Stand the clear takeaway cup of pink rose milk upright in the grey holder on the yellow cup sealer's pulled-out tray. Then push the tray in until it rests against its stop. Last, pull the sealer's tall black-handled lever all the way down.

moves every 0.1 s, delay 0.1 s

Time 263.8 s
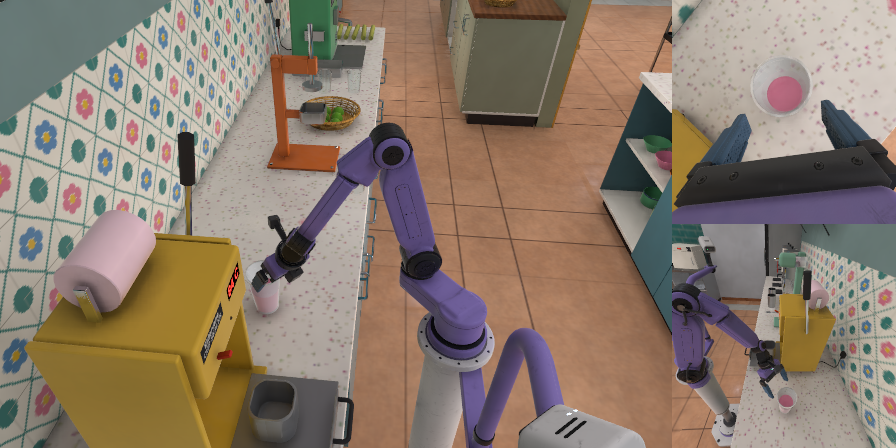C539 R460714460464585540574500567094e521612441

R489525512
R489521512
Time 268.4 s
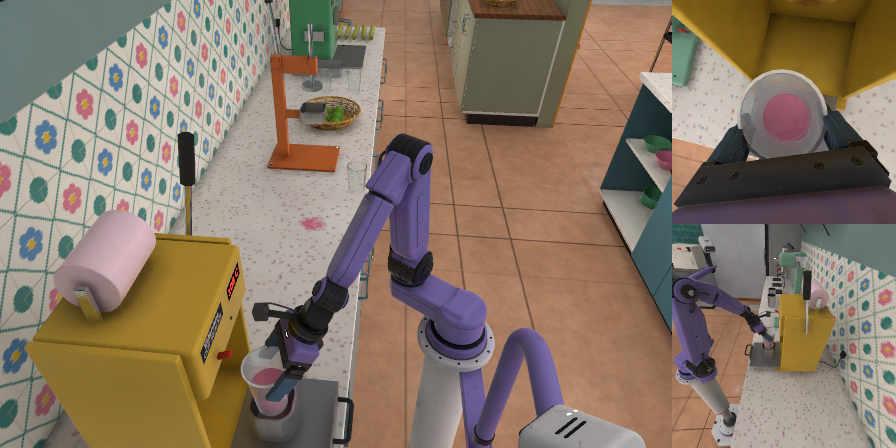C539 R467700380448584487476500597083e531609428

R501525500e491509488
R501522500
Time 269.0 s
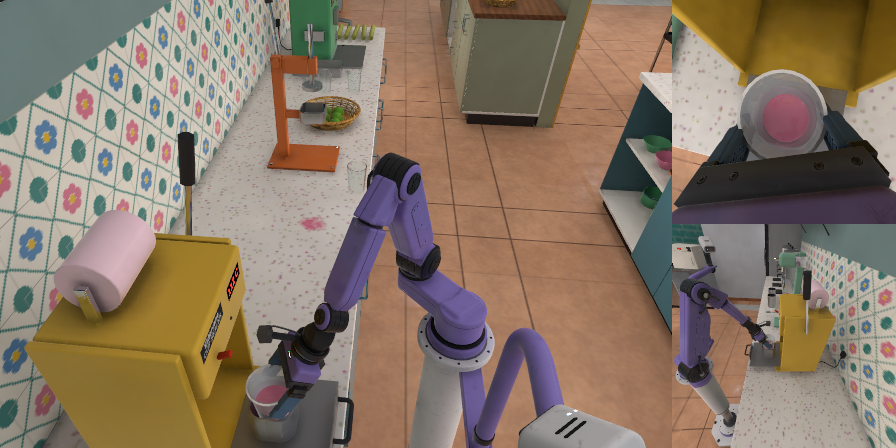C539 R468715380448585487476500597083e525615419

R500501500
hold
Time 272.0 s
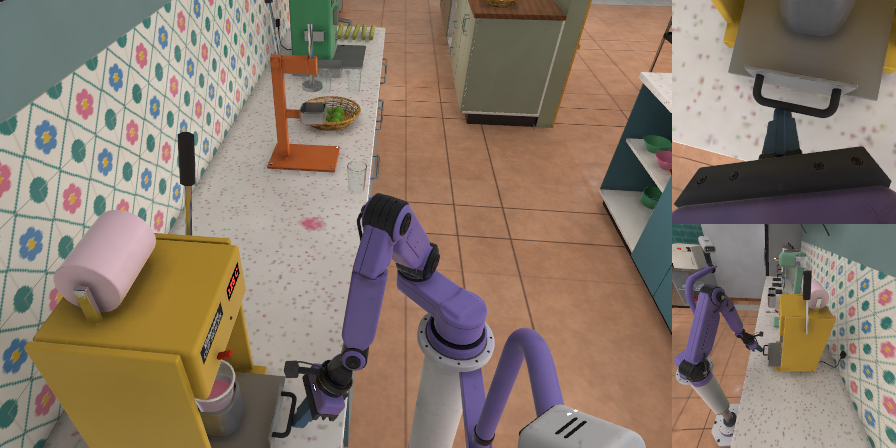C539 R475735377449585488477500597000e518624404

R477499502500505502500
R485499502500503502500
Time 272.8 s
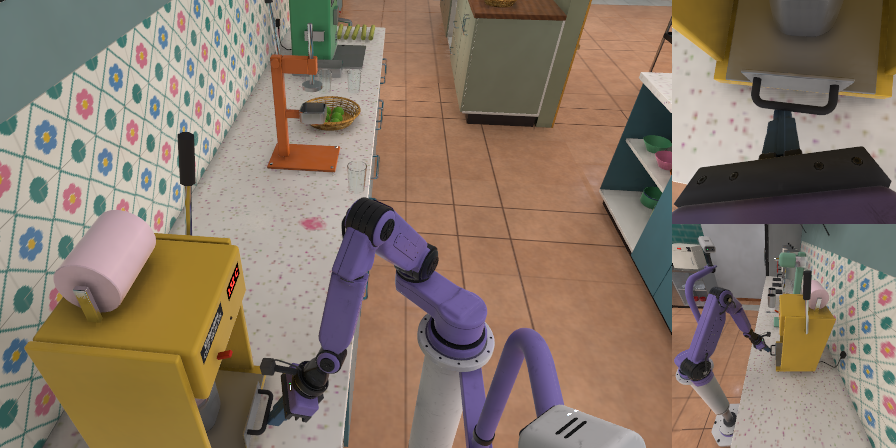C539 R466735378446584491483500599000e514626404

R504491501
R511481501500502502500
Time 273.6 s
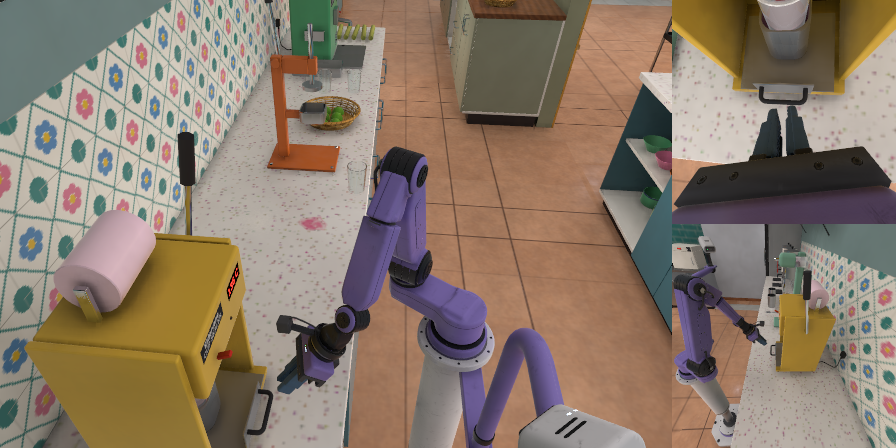C539 R473709384441581494490500600027e528611420

R502451518500502501530
R500451518501502502500
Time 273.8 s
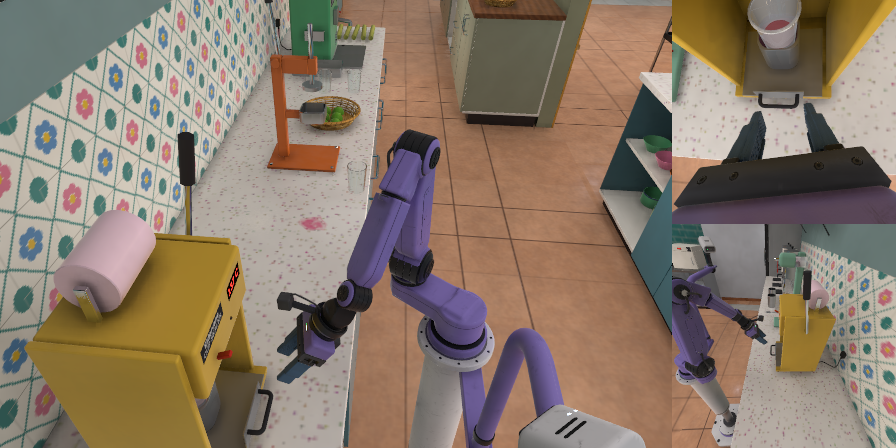C539 R474695389440580496493500600070e538608435

R498451517501503502500
R496451517500503502500
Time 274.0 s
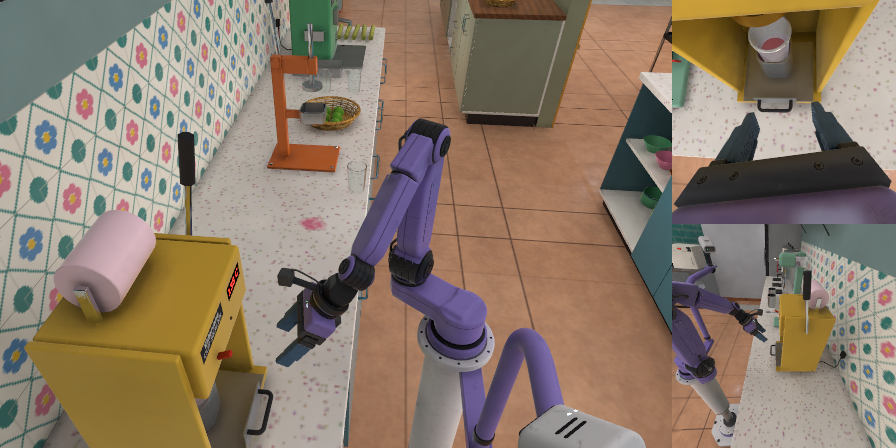C539 R474687392439579497494499600070e541608439

R494452518500503502500
R492452519500503502500
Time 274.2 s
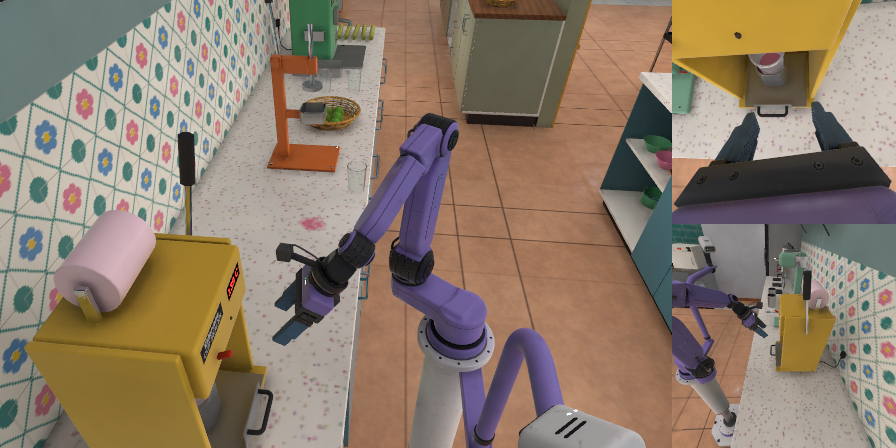C539 R473676395438579498496500600070e546608446

R490452518500503502500
R489452518500504502500
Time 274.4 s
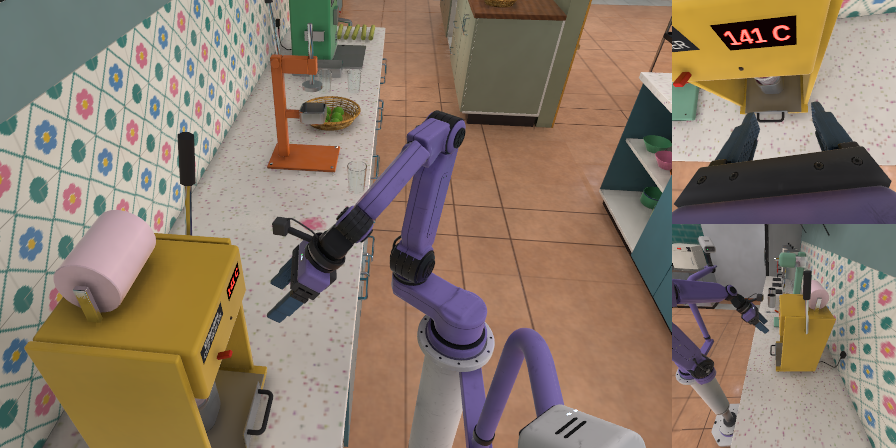C539 R470662401437578500499500600070e551609450

R487453519500504502500
R485454518501503502500
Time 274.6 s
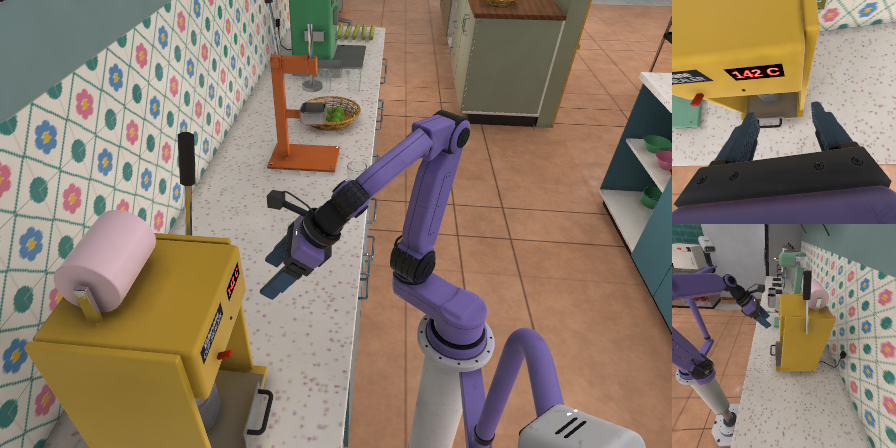C539 R468652405436577501502500600070e553610451

R483454518501503502500
R482455518500503502500
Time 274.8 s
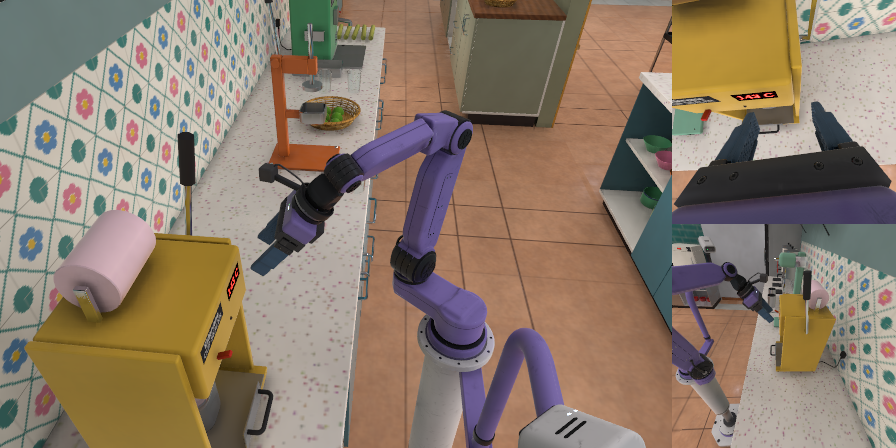C539 R464641409435576503504499600070e553609449

R482455518500503502500
R481455518500503502500
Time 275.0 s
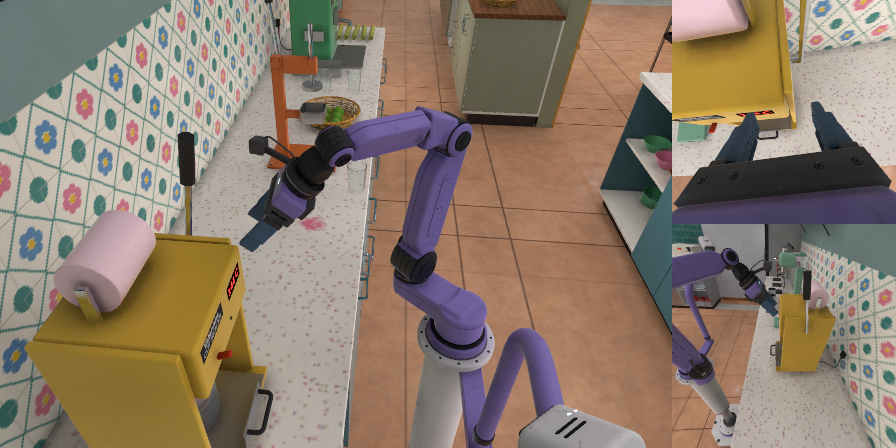C539 R460631413435575504506500600070e551609446

R480455518500503502500
R478457518500503502500
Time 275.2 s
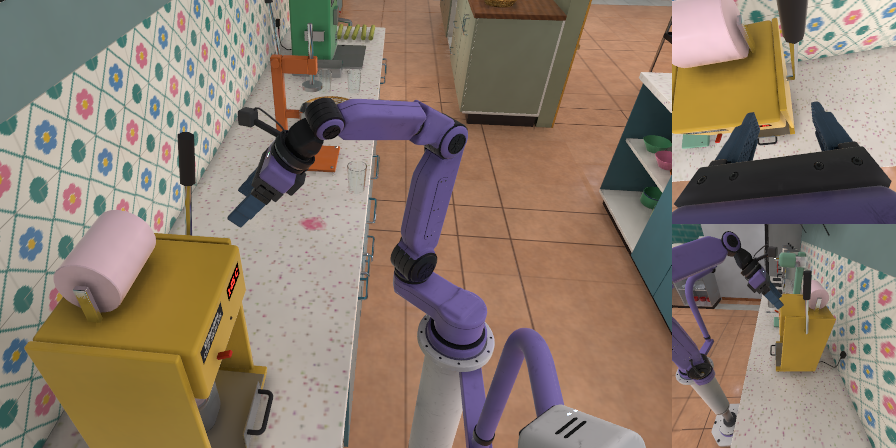C539 R456621417434575506508500600070e547608443

R470463515500503502500
R462472513500502502500
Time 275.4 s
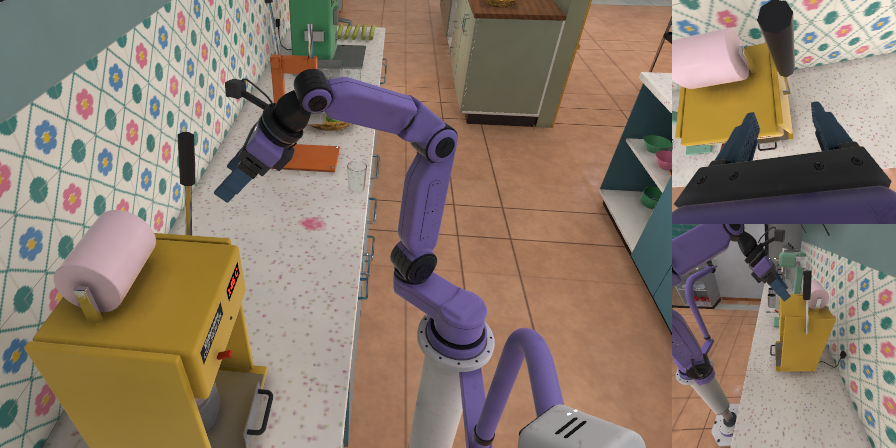C539 R450612421433574507511500599070e539608439

R458484509
R459494505501501501500
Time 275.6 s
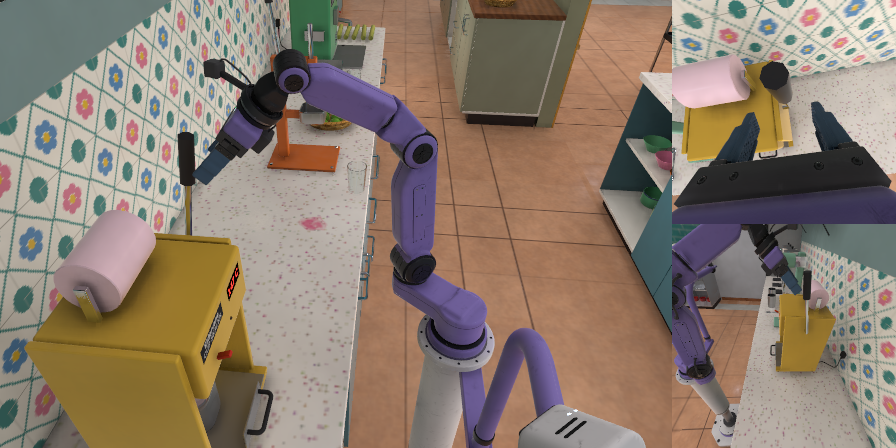C539 R441608423433574507511500599070e529609435

R467499502
R477500501
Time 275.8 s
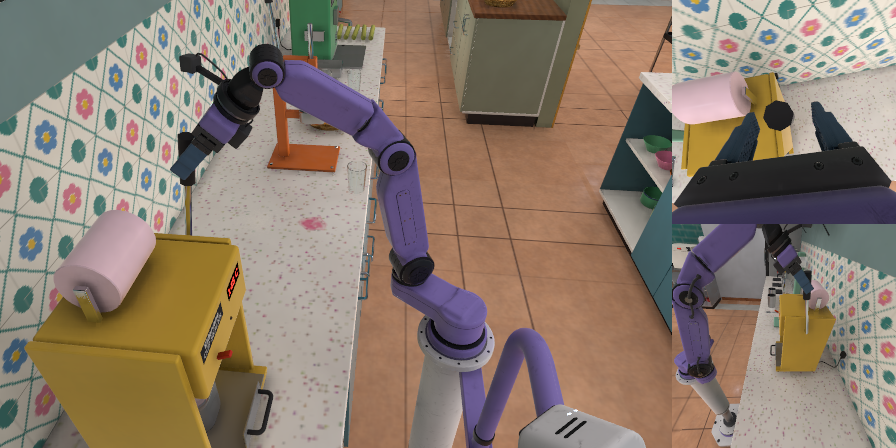C539 R433608424433574508512500599070e521611433

R488499501
hold
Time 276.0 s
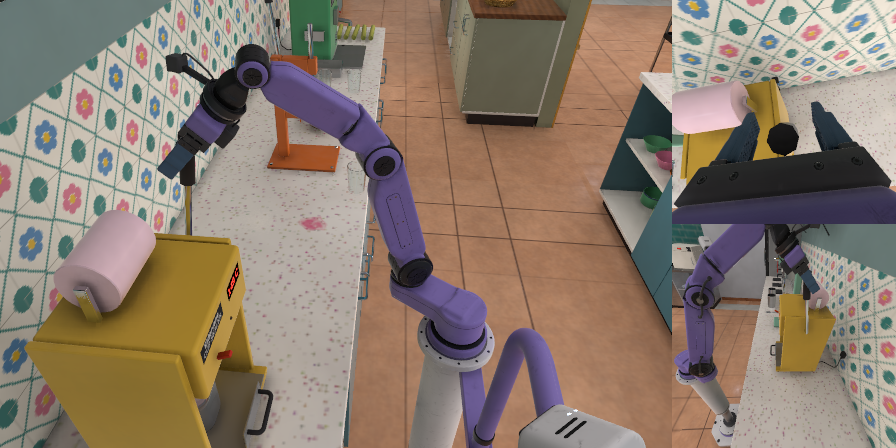C539 R431608424433574508512500599070e518611432

R499500500
R499501500500500500460
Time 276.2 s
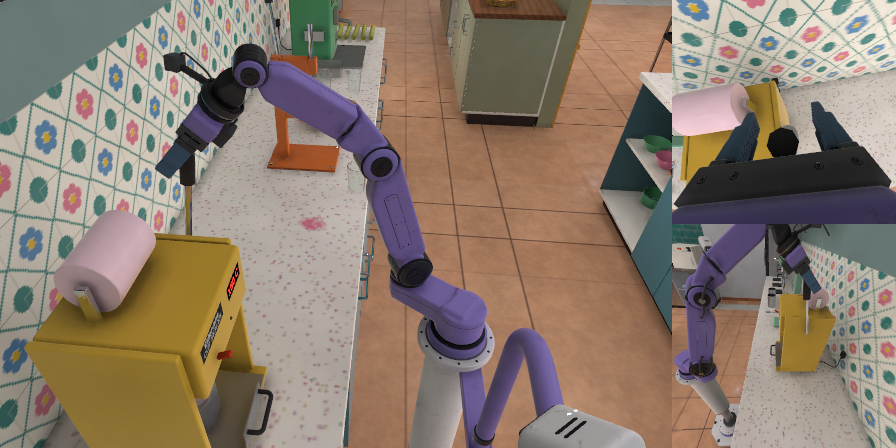C539 R430608424432573508512500599070e517612432

R500500500500500500460
R500500500500500500460
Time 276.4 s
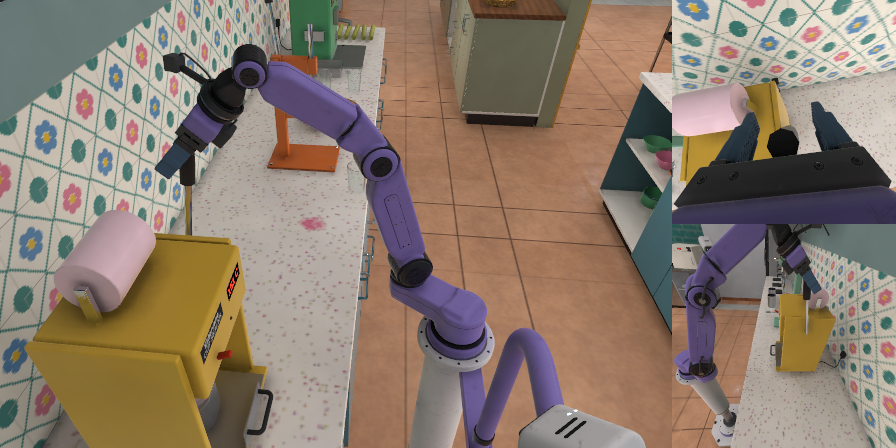C539 R430608425433573508512500599070e517612432

hold
R500500499500500500485
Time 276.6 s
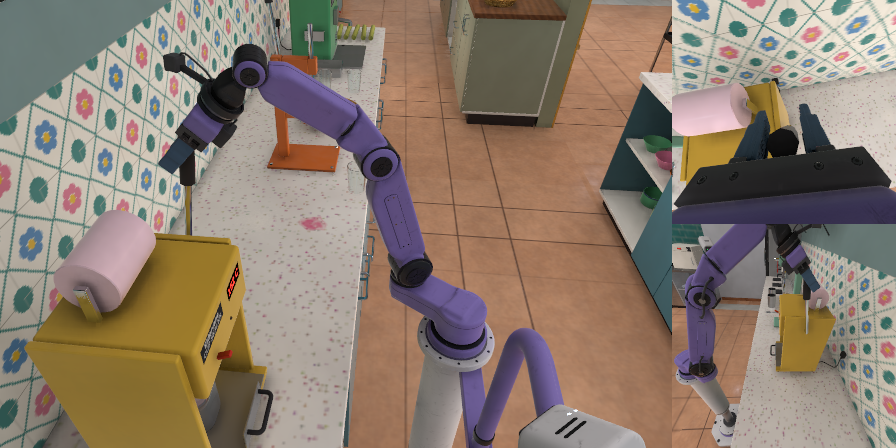C539 R430608425432573508512500599032e517612432

hold
hold
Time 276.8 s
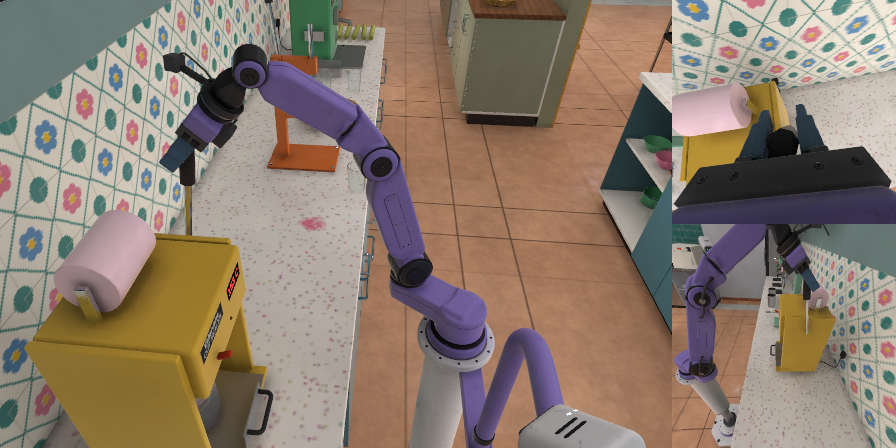C539 R430608425432573508512500599032e517612432

hold
hold
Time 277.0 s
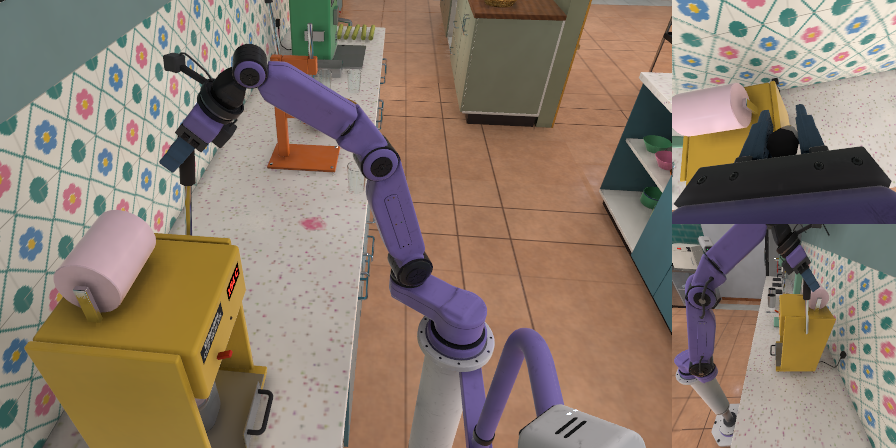C539 R430608425432573508512500599032e517612432

hold
R510502498500500501500
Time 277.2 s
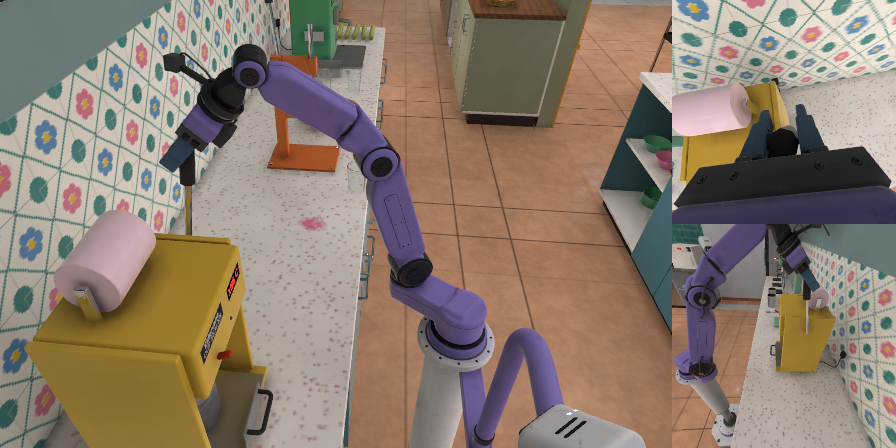C539 R430608425432573508512500599032e517612432

R522505497500500502500
R531510496500500503500
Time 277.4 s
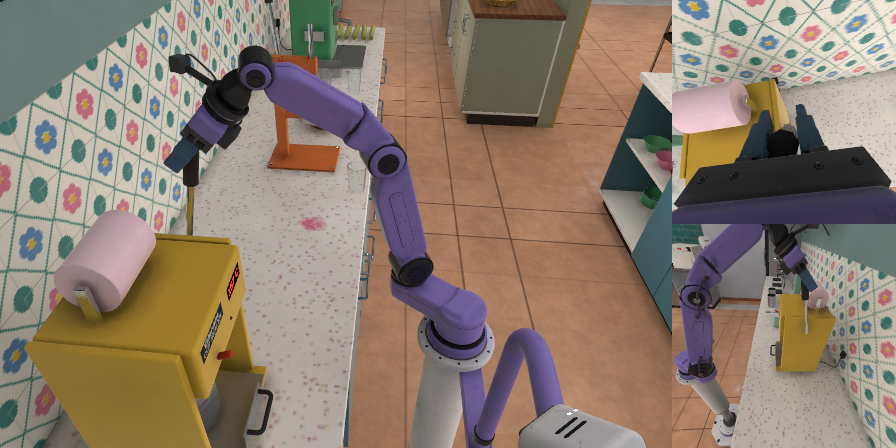C539 R435609424431572509512500599032e525610434

R536513496500500503500
R538518495500500503500
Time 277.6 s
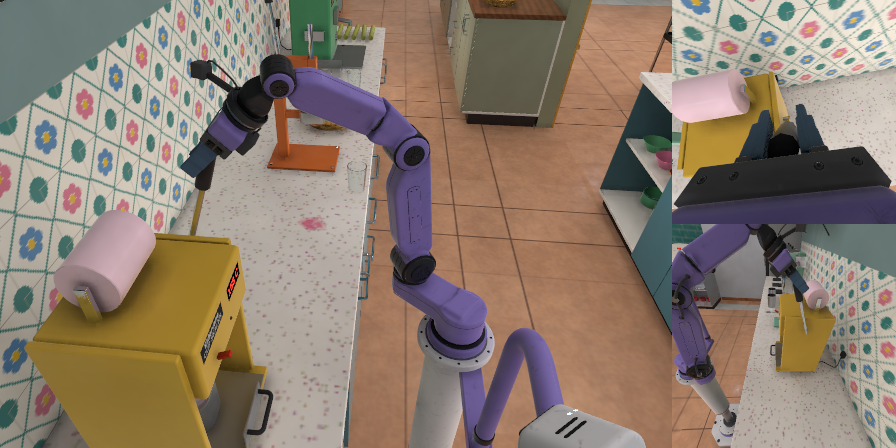C539 R443611423429570509512500599032e536608438

R539522495500500503500
R538526496500499503500
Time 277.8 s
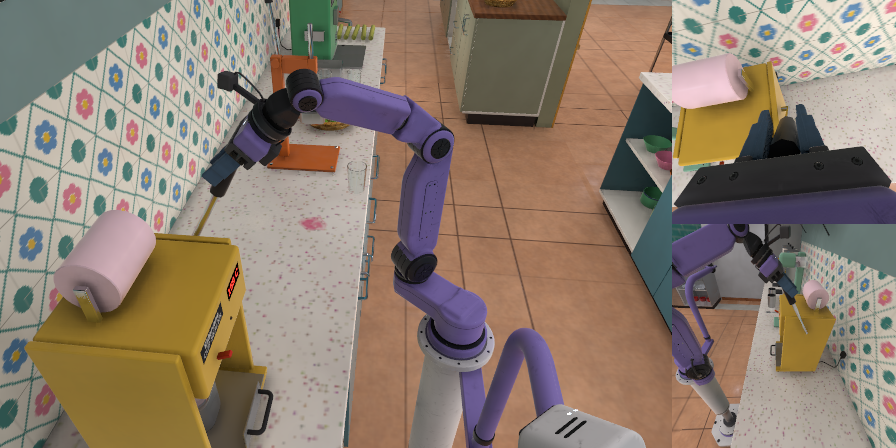C539 R451616422427567509512500599032e547608443

R535529496500499503500e535504529
R533532496500500502500
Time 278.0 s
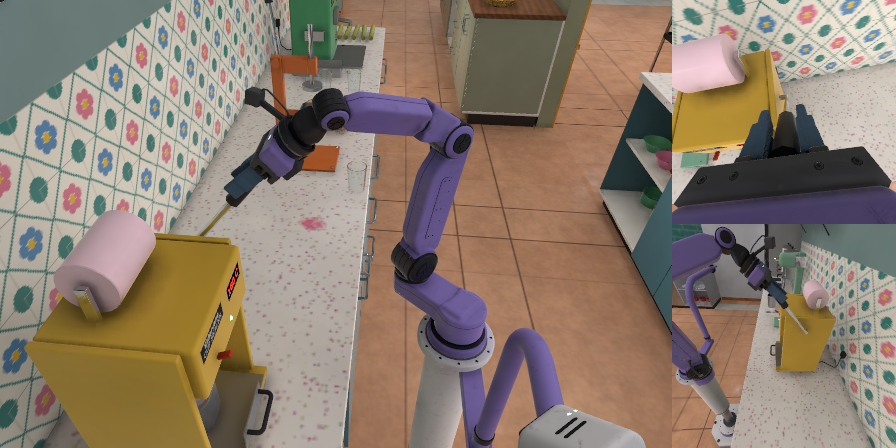C539 R457621421425565509512500599032e552609446

R531535497500500502500
R527537497500500503500
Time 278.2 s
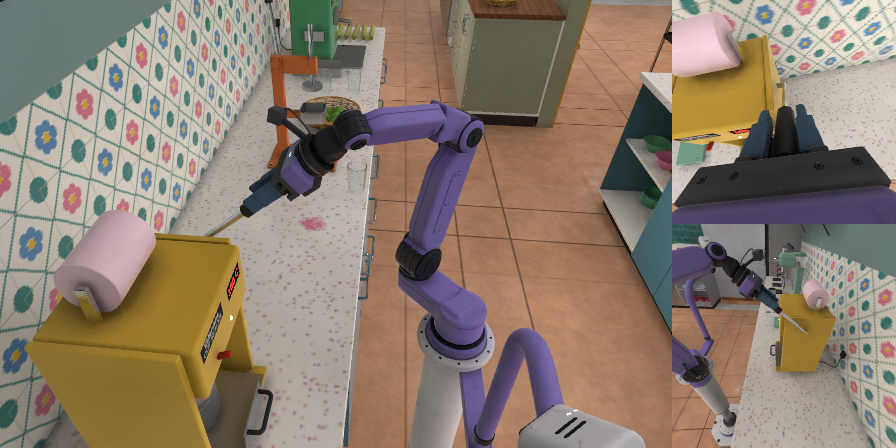C539 R466630420423563509512500599032e561611456

R524538497500500503500
R520540498500500503500
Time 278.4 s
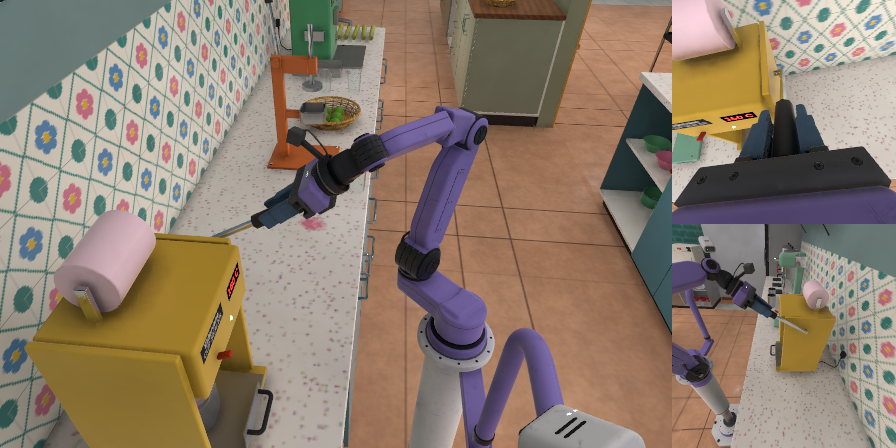C539 R470637420421561509512500599032e563612458

R517541498500500502500
R512535499500500502500
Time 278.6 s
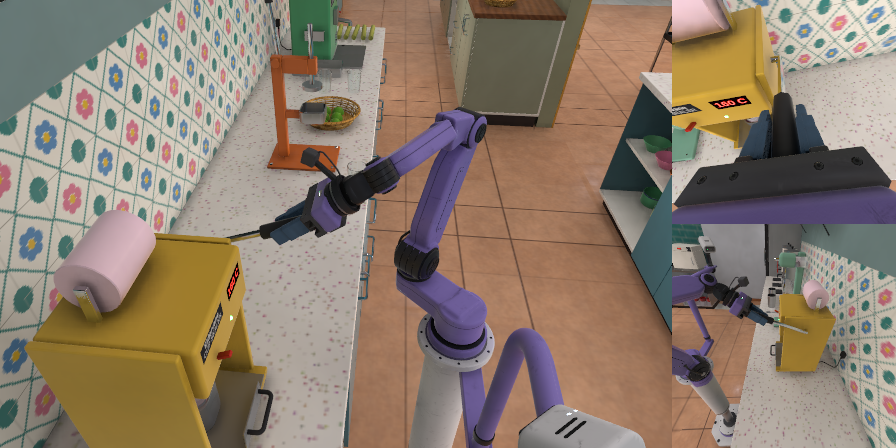C539 R473646419420559509512500599032e564614464

R508528499501500502500
R506520499
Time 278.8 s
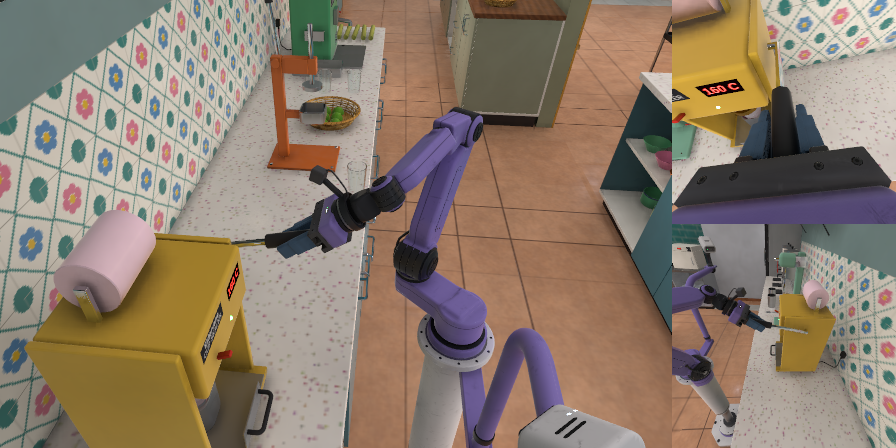C539 R475653419418557509512500599032e563616467

R504514499500500501500
R503512500
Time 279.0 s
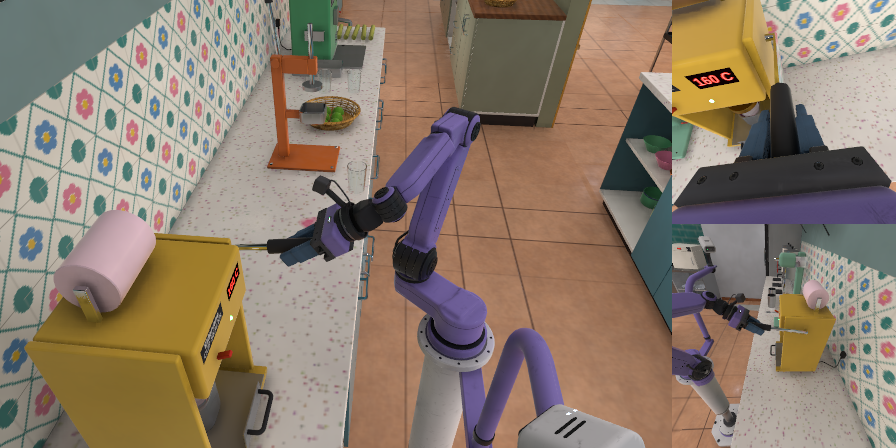C539 R476657419418556509511500599032e562616468

R503513500
R503509500
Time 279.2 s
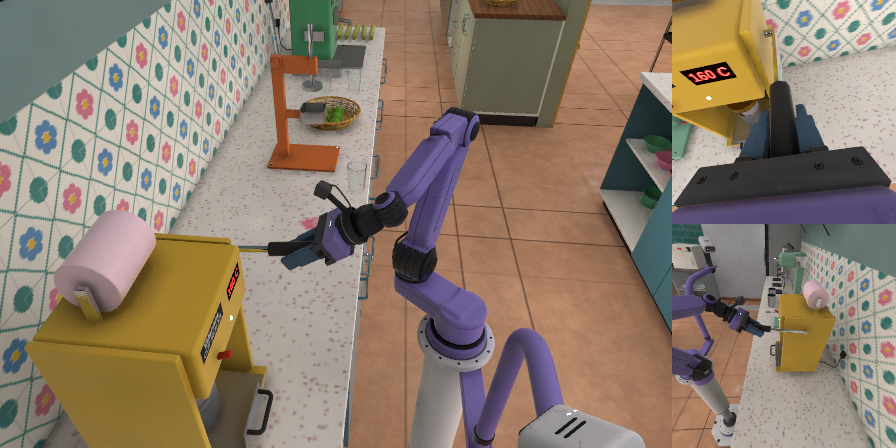C539 R476660419418556510512500599032e562616468

hold
hold
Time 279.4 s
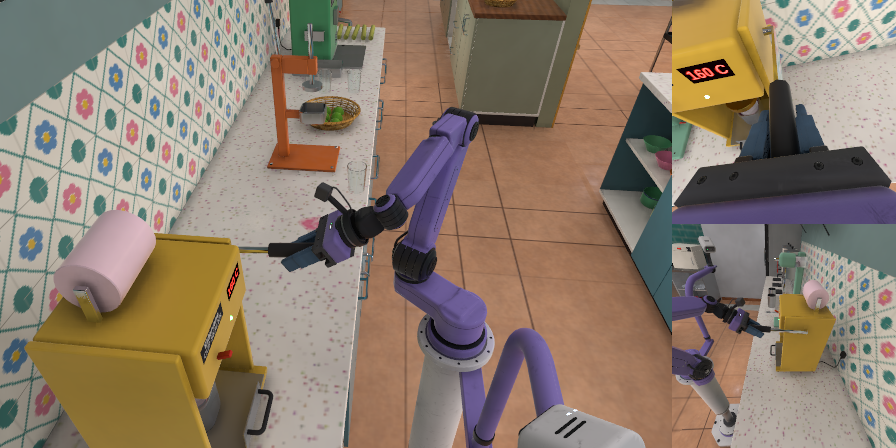C539 R476660419418556509512501599032e562616468

R501495500
R500483500501500499500
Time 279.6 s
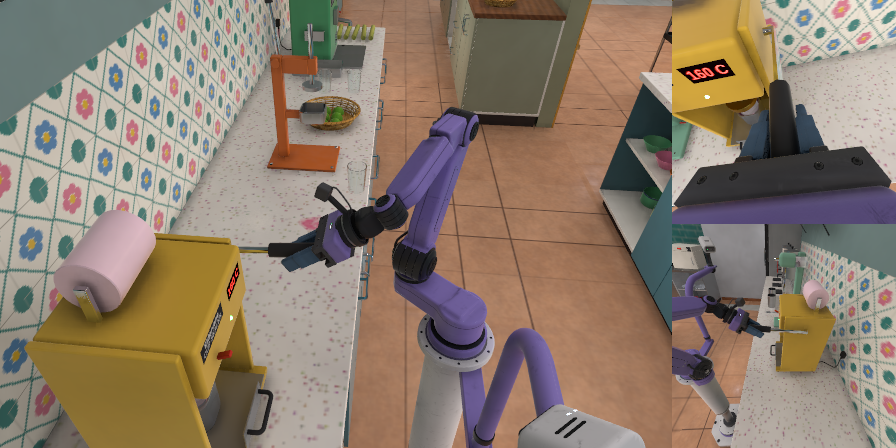C539 R476660419418556509512501599032e562616468

R496467500500500498500
R493458501500500497500
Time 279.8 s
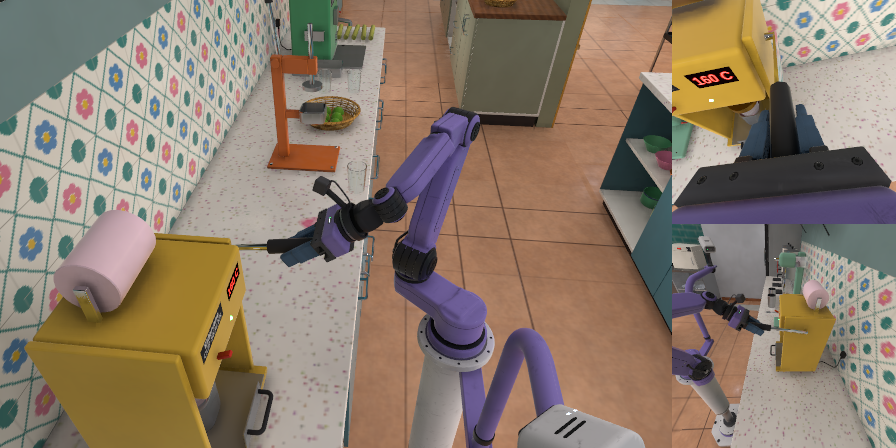C539 R475653419419558509511500599032e563616467

R487454501500500496500
R483454502500500496500
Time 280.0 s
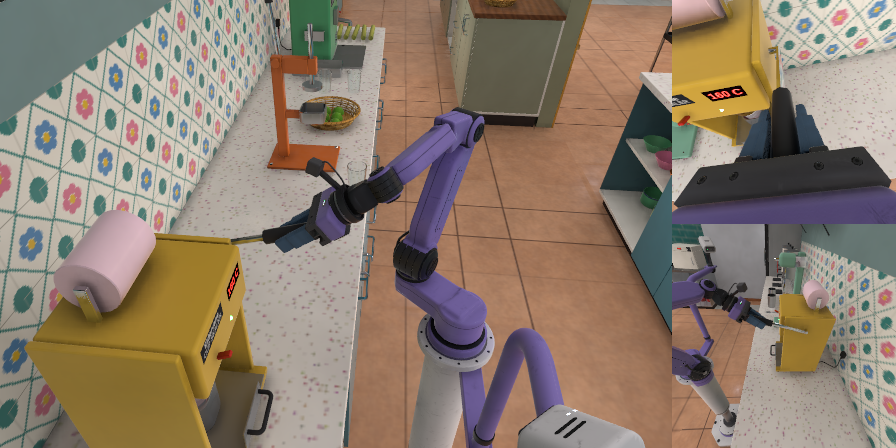C539 R474646419421560509511500599032e564615466

R477455502500500497500
R473457503500501497500
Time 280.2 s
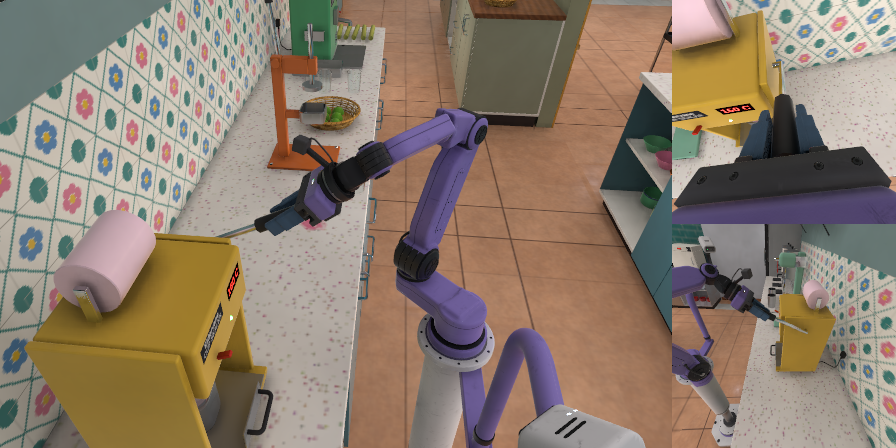C539 R468633420423563509511500599032e562612457

R468461503500501497500
R464465503499500497500
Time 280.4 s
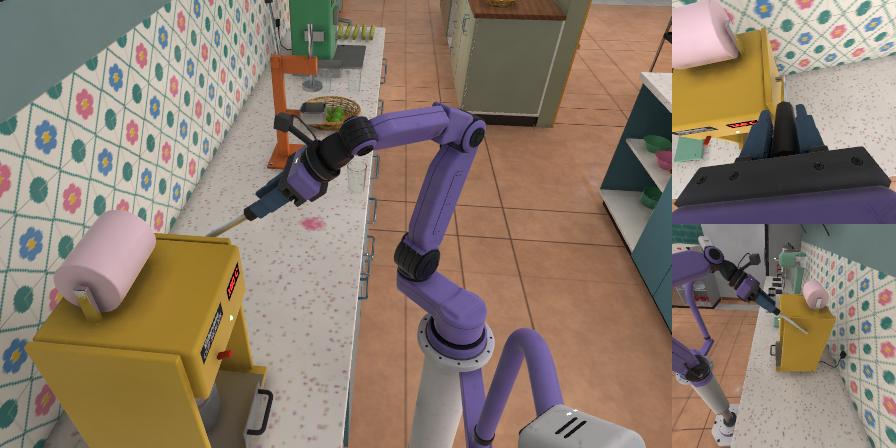C539 R464627421425565509512500599032e560611454

R460469503500500497500
R457474504500500497500
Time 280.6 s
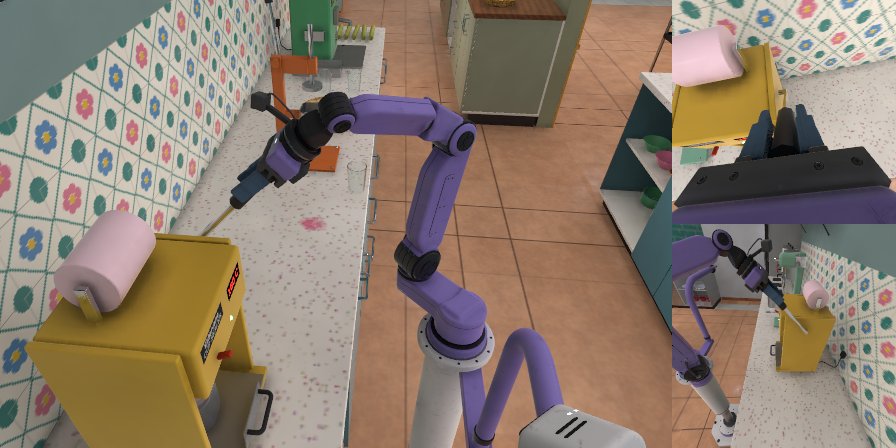C539 R456619421427568508512500599032e554609448

R454479504500500496500
R454485504500500496500
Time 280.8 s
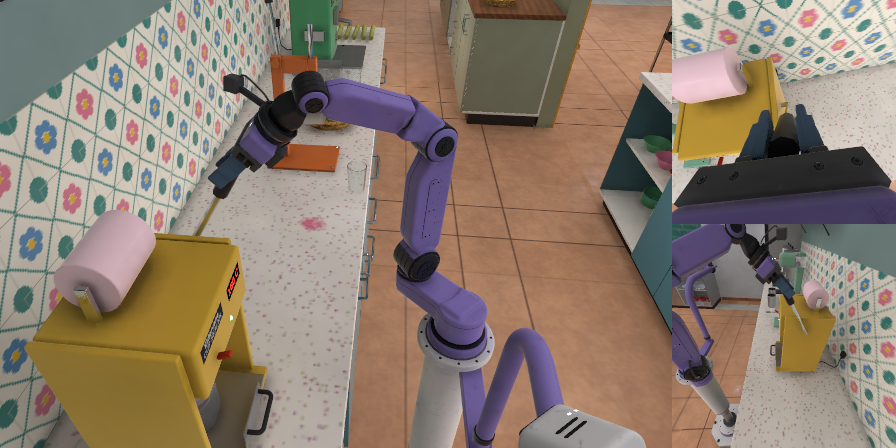C539 R445612423430570508512500599032e538608439

R462491503
R472497502500500499528
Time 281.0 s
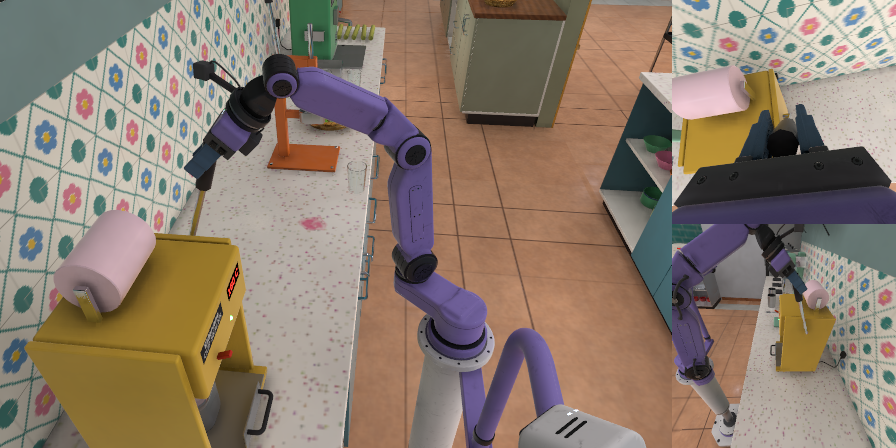C539 R438609424431572508512500599032e531609437

R483501501500500499500
hold
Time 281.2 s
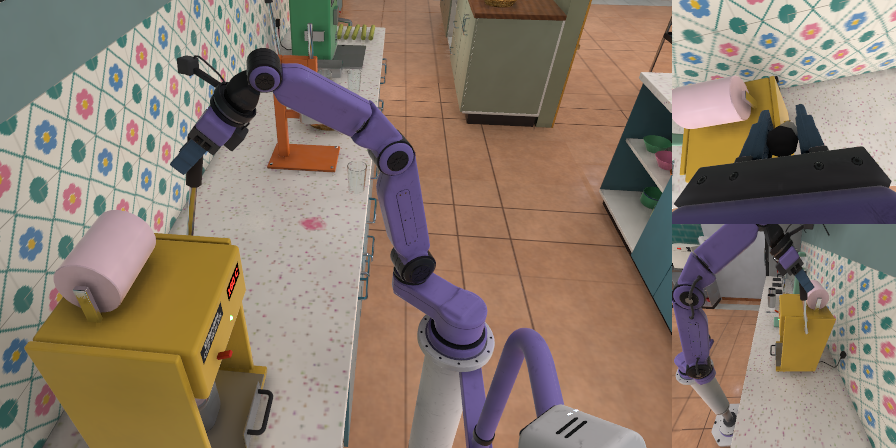C539 R434609424432573508512500599039e522611434

hold
R501499501500500501534
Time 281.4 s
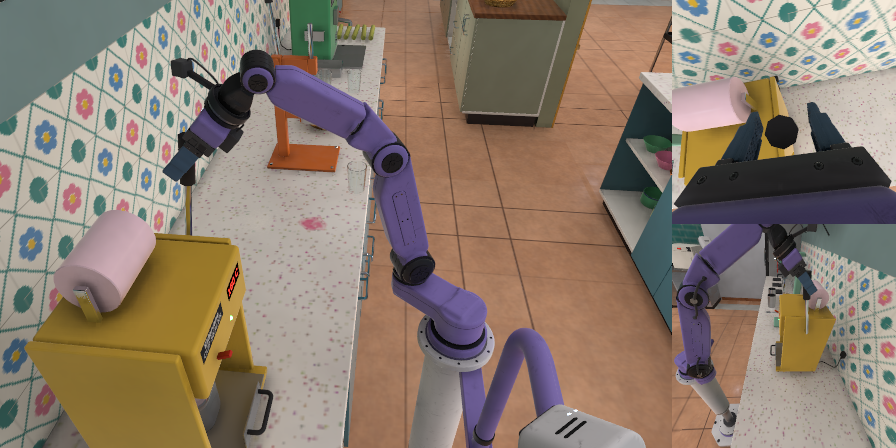C539 R433610424432573508512500599060e522611434

R508498500
R517498499
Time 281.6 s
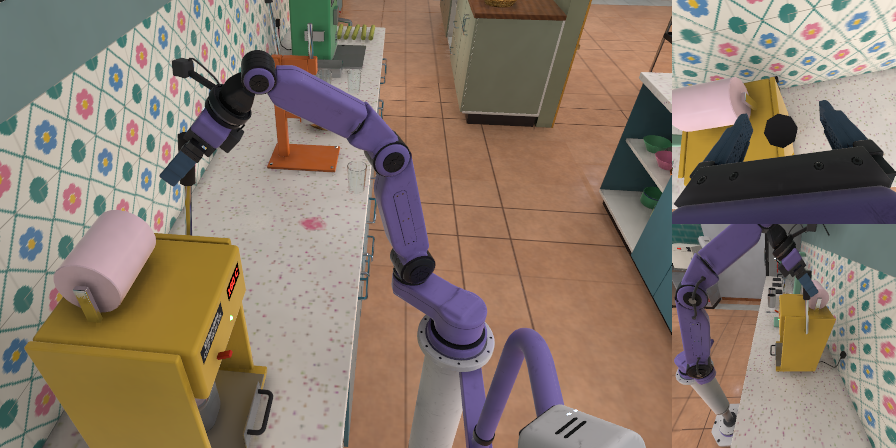C539 R433609424432573508512500599094e522611434

R529498497
R538498496
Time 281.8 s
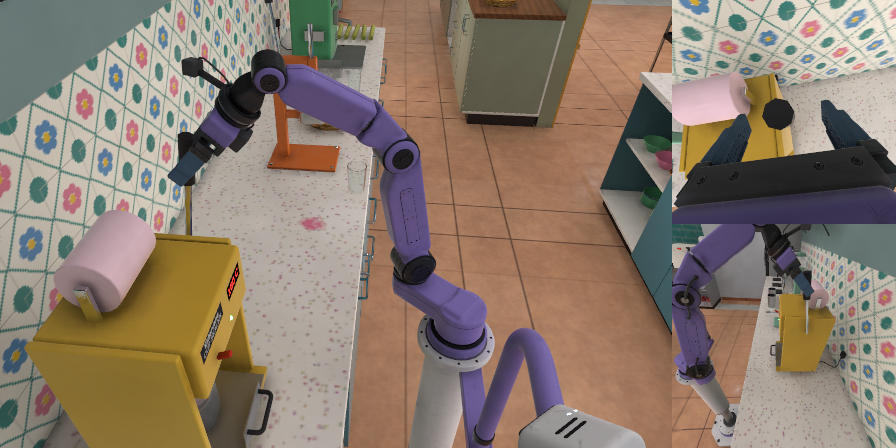C539 R440609423432572508512500599094e530609436

R541498496
R539498496
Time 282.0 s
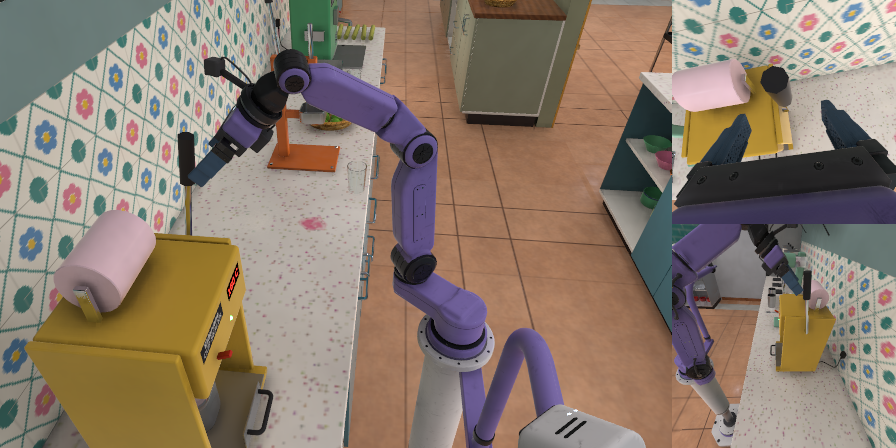C539 R447608422431572508512500599094e534608437

R532499497
R522499498
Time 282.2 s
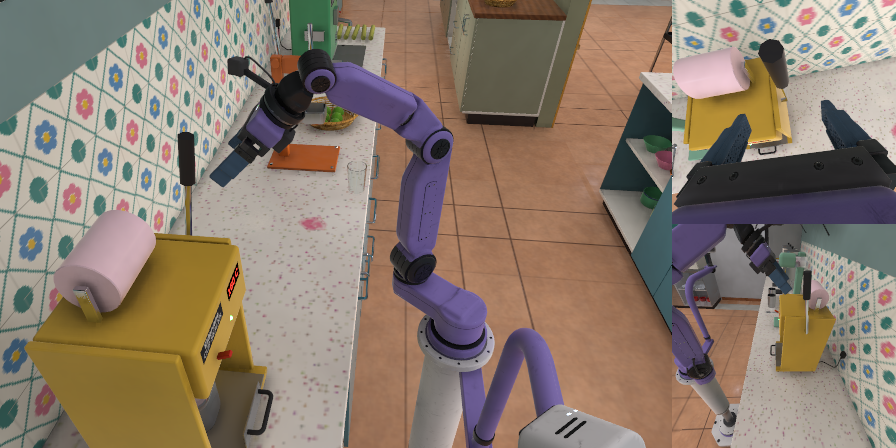C539 R456608422431572508512500599094e542608440

R511499499
hold
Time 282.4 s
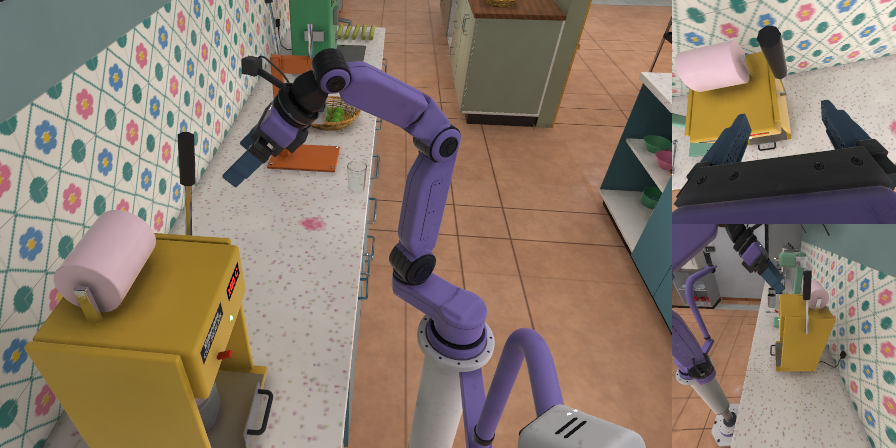C539 R460608421431572508512500599094e546608442

hold
hold
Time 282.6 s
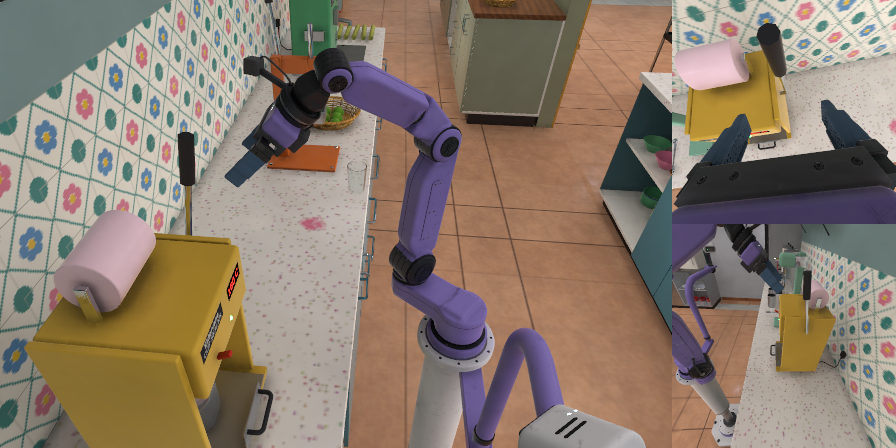C539 R460608421432572508512500599094e546608442

hold
hold
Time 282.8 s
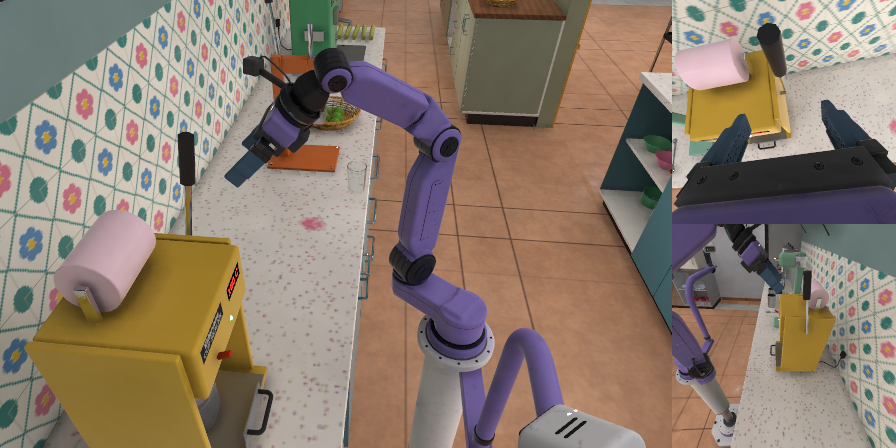C539 R460608421432572508512500599094e545608442

hold
hold
